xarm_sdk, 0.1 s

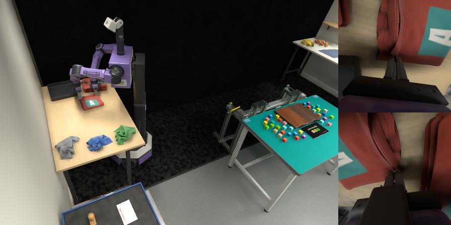R 327 -55 822, -5 15 -99, 36 -92 -16, 8. L 460 30 836, -11 22 -97, -43 87 24, 5. Base. Camera -214 1806 2219, -9 -75 -65, -100 4 8
right.set_servo_cartesian([327.4, -55.2, 821.8, -170.8, -0.3, 21.3])
right.set_gripper_position(73)
left.set_servo_cartesian([459.8, 29.8, 835.8, 166.0, 0.0, -153.6])
left.set_gripper_position(43)
base.move(0.0, 0.0, 0.0)

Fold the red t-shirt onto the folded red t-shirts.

right.set_servo_cartesian([326.7, -55.3, 819.9, -170.9, -0.1, 21.3])
right.set_gripper_position(44)
left.set_servo_cartesian([459.9, 28.7, 835.6, 166.1, 0.1, -153.6])
left.set_gripper_position(405)
